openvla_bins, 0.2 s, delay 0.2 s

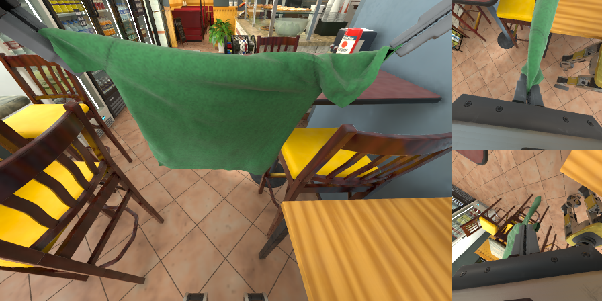R 237 -141 197, -49 42 76, 51 85 -14, 2. L -220 -128 220, 49 42 76, 6 86 -51, 4. Base. Head 0 45. Camera 525, 0 -70 -71

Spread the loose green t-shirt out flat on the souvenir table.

128 128 128 128 128 128 9 128 128 128 128 128 128 14 128 128 121 128 128
